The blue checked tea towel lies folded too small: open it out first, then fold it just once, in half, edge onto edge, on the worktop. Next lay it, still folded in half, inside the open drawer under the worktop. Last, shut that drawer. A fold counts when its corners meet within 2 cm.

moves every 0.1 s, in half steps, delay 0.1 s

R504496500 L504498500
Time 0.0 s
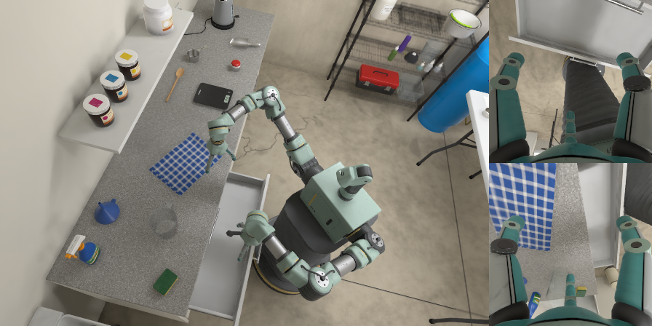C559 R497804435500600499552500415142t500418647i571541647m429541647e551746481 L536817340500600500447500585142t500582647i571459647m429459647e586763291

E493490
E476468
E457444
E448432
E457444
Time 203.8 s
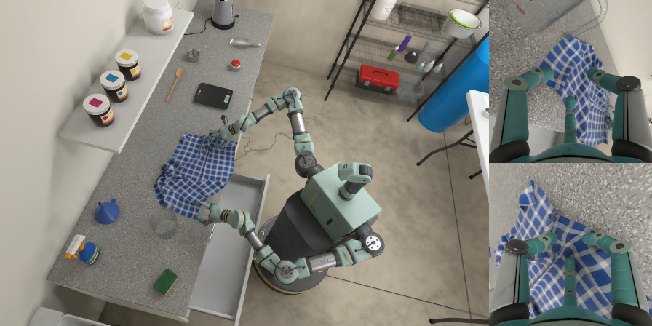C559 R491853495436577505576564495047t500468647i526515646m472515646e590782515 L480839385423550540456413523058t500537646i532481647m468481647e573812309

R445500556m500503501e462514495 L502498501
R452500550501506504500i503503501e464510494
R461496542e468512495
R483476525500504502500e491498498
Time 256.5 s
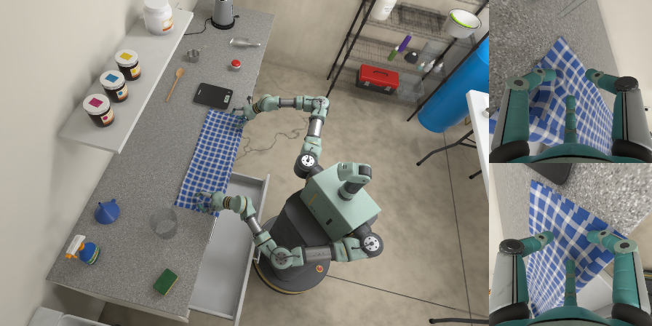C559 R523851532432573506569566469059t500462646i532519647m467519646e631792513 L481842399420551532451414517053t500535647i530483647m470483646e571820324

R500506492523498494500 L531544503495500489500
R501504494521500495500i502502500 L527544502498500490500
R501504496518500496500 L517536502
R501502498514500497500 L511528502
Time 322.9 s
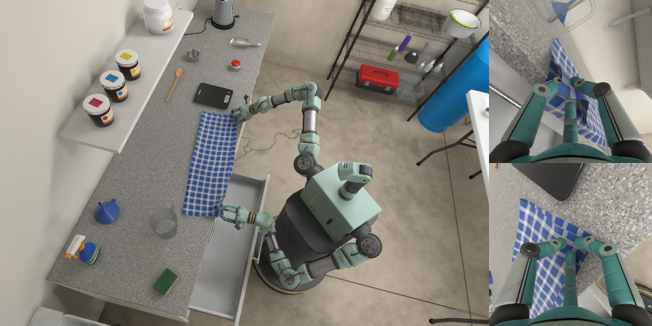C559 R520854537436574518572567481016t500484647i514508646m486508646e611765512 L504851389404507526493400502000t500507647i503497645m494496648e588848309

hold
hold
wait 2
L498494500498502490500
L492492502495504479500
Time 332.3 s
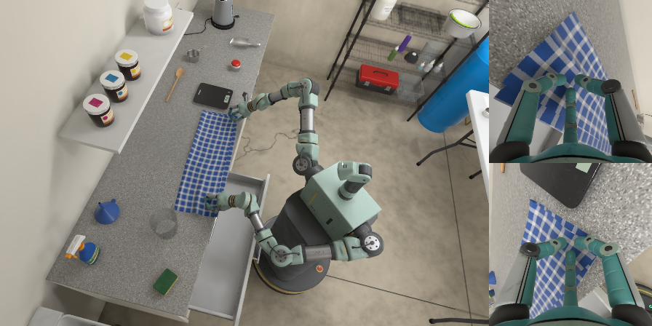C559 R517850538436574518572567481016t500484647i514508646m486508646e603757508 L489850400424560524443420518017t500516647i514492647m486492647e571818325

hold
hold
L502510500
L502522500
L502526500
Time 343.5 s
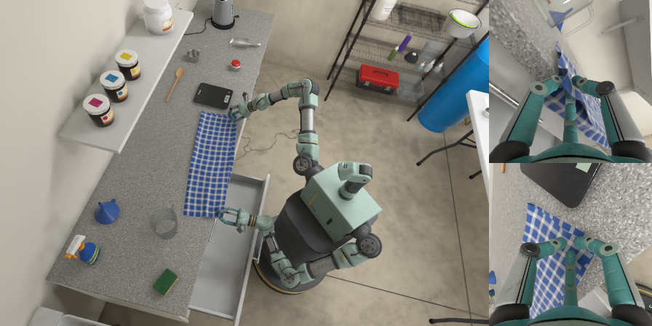C559 R517850538436574518572567481016t500484647i514508646m486508646e603757508 L504856387403496522504400499003t500510647i508495647m492495647e590850309

Lt500493499i495504499m506504499
Lt500498499i494505499m507505499
Lt500491496i491506495m510507494
L500492500499502494500t500479488i478514483m523515482
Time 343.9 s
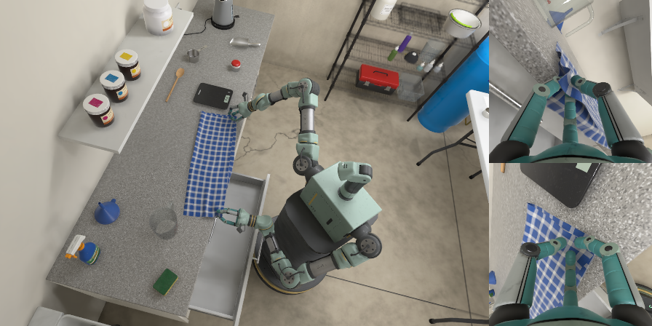C559 R517850538436574518572567481016t500484647i514508646m486508646e603757508 L504856387403496522504400499001t500510649i506496649m494495650e590851309

L496486501497504486500t500469480i468520470m534520468
L494480501493504481500t500467477i466522465m537522463
L494478501493504479500
L495478503493504479500
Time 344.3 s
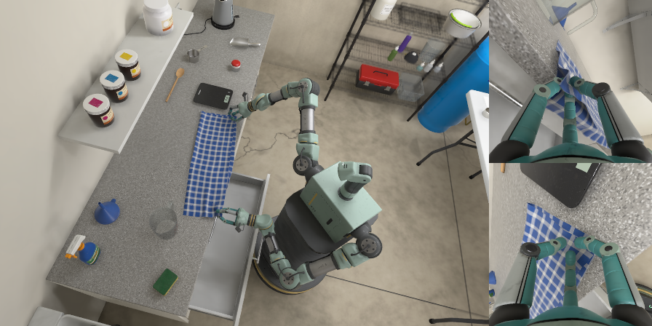C559 R517850538436574518572567481016t500484647i514508646m486508646e603757508 L504855387403504524496400501000t500507648i504496647m494495649e588848308

L493480504494506477500i467521467
L492478502494506477500t500470478
L492486500494506477500m537522464
hold
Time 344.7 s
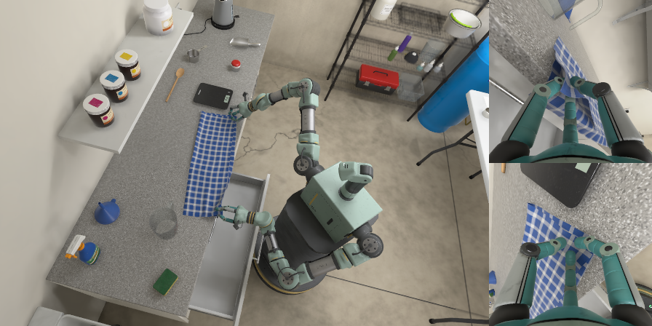C559 R518849538435574518572567481016t500484647i514508646m486508646e603757508 L502852388405517526484401505000t500507648i503497646m494496649e584841307

L499490502
hold
hold
hold
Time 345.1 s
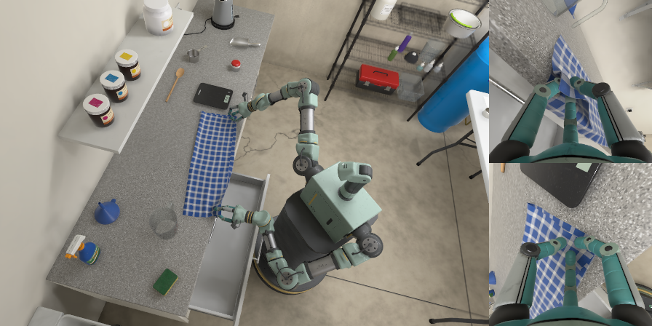C559 R517850538436574518572567481016t500484647i514508646m486508646e603757508 L501851388406521527479402506000t500507648i502496646m493496649e582837306

hold
hold
hold
L503498497
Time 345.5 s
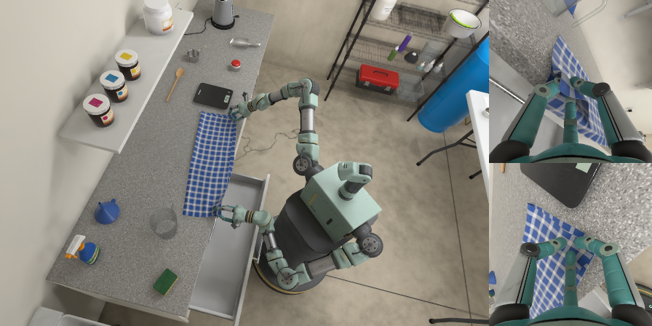C559 R517850538436574518572567481016t500484647i514508646m486508646e603757508 L502851388406521527479402506000t500507648i502496646m493496649e582837306

hold
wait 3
R503504497 L496498499497502488500
R505512497 L490498500493504479500
R505518495 L486496501491506471500
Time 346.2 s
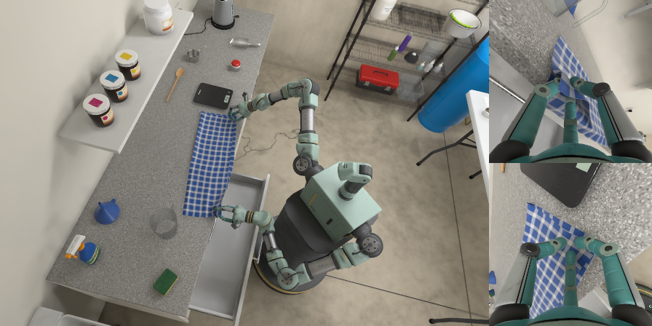C559 R517850538436574518572567481016t500484647i514508646m486508646e604757508 L502851388406523527478403506000t500507648i502496646m493496649e582836306

R505518497 L487498505490506467500
R503514497 L489502505490506467500
R503510497 L490510502491506469500
R501506498 L494516499492504475500
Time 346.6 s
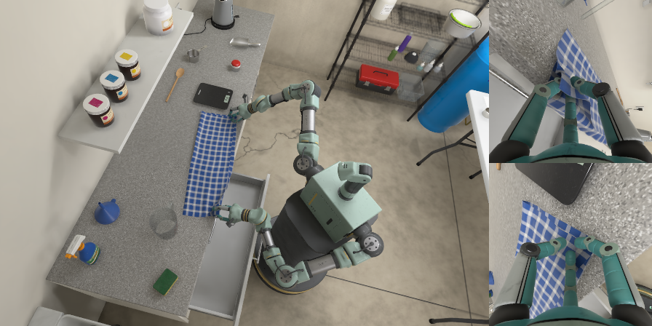C559 R518853538436574518572567481016t500484647i514508646m486508646e608763511 L499852389413540528462408512000t500507648i502497646m493496648e577825307

L498516500
L500510500496502491500
L498504500
Ri500501501 L484502502500502498500
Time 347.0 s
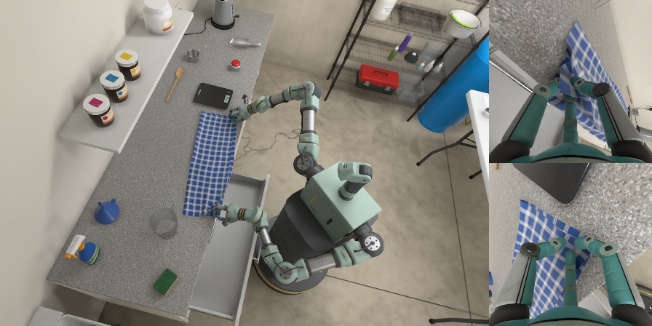C559 R517854537436574518572567481015t500484647i514507646m487508646e608765512 L498855389418550528453413516000t500508648i502497646m493497648e575820308

L470502505500502500500
Rm499501501 L458502506500504500500
L453500509i469519469
L450500508500504500500
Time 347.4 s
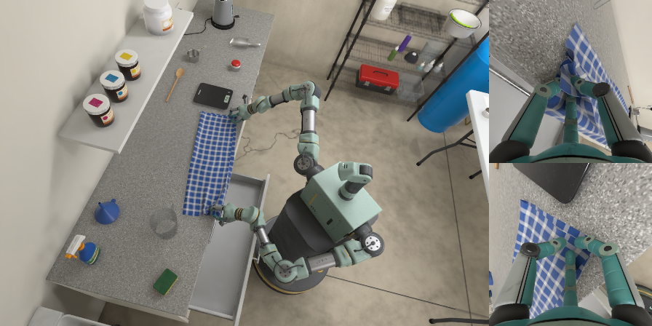C559 R518854537436574518572567481016t500484647i514507647m486508646e608765512 L494855389419551529452414517000t500508648i502497646m493498648e574818310

L450500508500504500500
Ri500501500m500501500 L452500507500506500500
L452500507
L452502507500506500500
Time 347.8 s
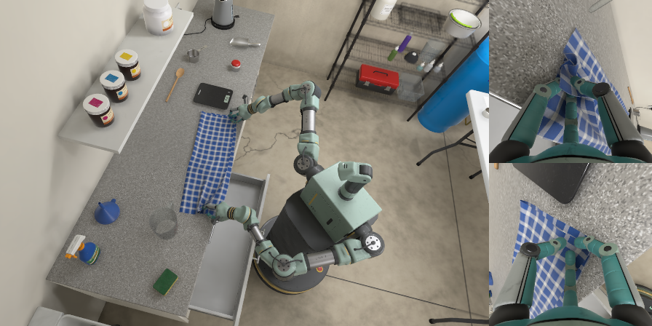C559 R518854537436574518572567481015t500484647i514507647m486508647e608765512 L486855391420551532452414518000t500508648i502497646m493498648e572815315

L454502507
L468502503
Ri500502500
L496502499
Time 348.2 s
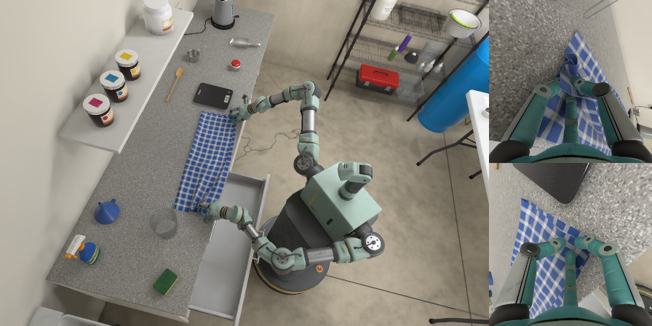C559 R518854537436574518572567481015t500484647i514507647m486508646e608765512 L478855392421551534452414519000t500508648i502497646m493498648e571812320

hold
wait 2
L500484500500500502500
L500466502501500506500
L497438507502502510500
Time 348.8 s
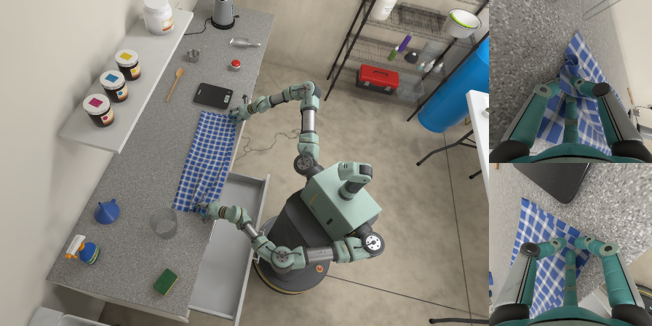C559 R517854537436574518572567481016t500484647i514508646m486508646e608765512 L477855392421551534453414519000t500508648i502497646m493498648e570812321

L498418511505504513500
L497404515506504517500
Rm499501501 L496398517509504520500
L497398521509504520500
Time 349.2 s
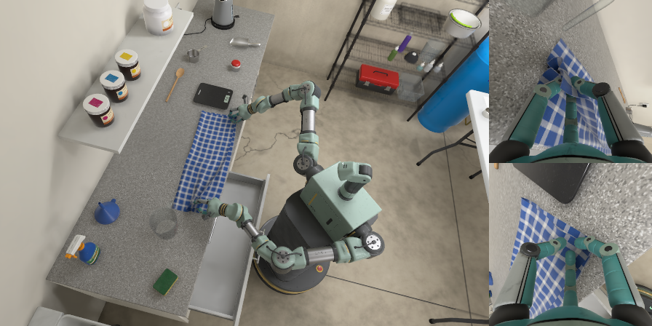C559 R517854537436574518572567481016t500484647i514508646m486508646e608765511 L476844394419545536458411518000t500508648i502497646m493497648e570808319

Ri501501501m499502501 L497400521509504520500
L501404522508504519500
L504412524508504517500
L505420521508502515500
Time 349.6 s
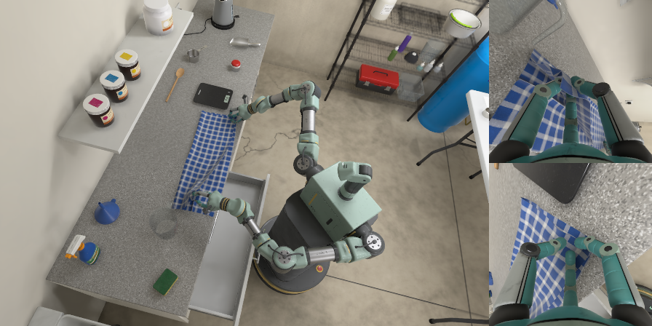C559 R517854537436574518572567481016t500484647i514508647m486508647e608765512 L475827398415534540469406514000t500507648i502497646m493497648e570804319

L505430521507502513500
L506442517505502511500
L505452513504502509500
L504466507
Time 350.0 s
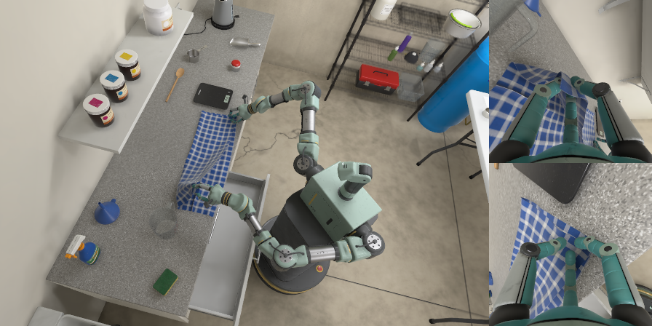C559 R517854537436574518572567481016t500484647i514508647m486508647e608765512 L475815401413526542476403511000t500507648i502497646m493497648e569800320

hold
hold
hold
hold
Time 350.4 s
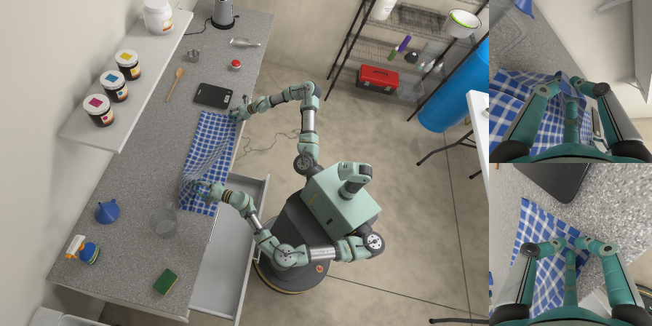C559 R517854537436574518572567481016t500484647i514508647m486508647e608765512 L475811402413524543479403510000t500507648i502497646m493497648e569799320

L504498499
hold
L504498501
hold
hold
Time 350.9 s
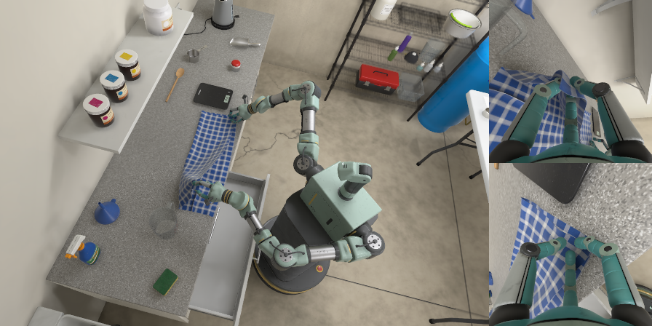C559 R517854537436574518572567481016t500484647i514508647m486508647e608765511 L476811403413524543479403510000t500507648i502497646m493497648e569799320

Rm499502500
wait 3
L520512491500498500500
L537526483500494500500
L552540475498492500500
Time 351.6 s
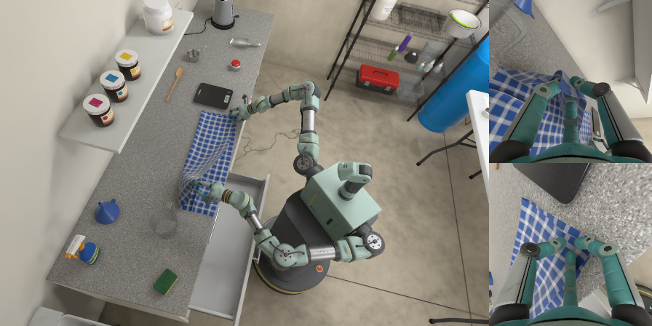C559 R517854537436574518572567481016t500484647i514508647m486508646e608765511 L476812403413524543479403510000t500507648i502497646m493497648e569800320

Rm500502501 L554544475498492499500
L549554474497490497500e512558474
L547564474499490494500
L544572475499488494500
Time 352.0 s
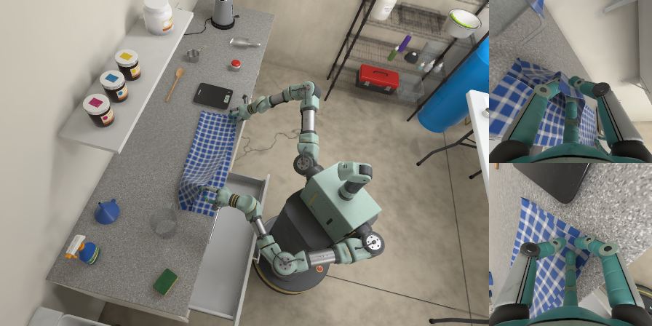C559 R517854537436574518572567481016t500484647i514508647m486508646e608765512 L484819398411525538477403510000t500507648i502497646m493497649e571808314

L540574476498490492500
L534574478496490493500
L528574481496490493500
L525574484496490493500
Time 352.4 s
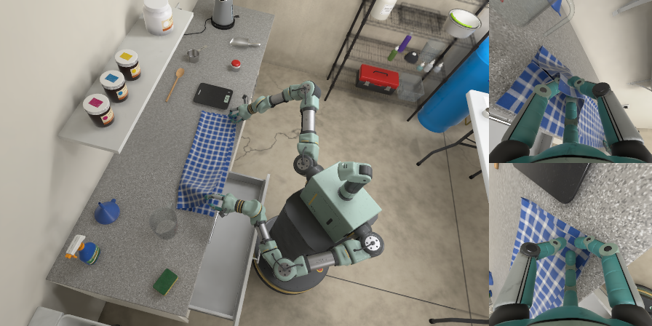C559 R517854537436574518572567481016t500484647i514508647m486508647e608765511 L490832394410529533473404510000t500507648i502497646m493497649e574818311

Rm499501501 L520572487498492492500
L516564490498494492500
L512556491499494494500
L509546494499494496500
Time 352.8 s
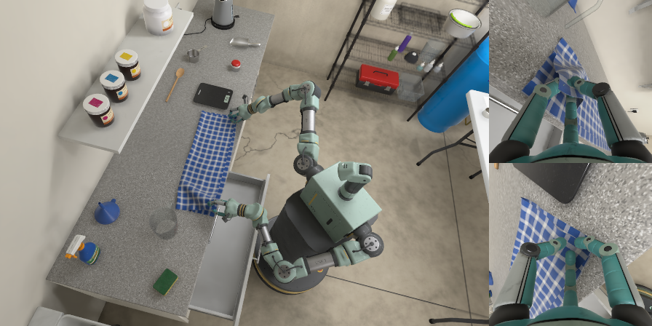C559 R518854537436574518572567481016t500484647i514508647m486508647e608765511 L493845392410533528468406510000t500507648i502497646m493497649e576826311

L507540496497496497500
L504526499
hold
Ri501502501
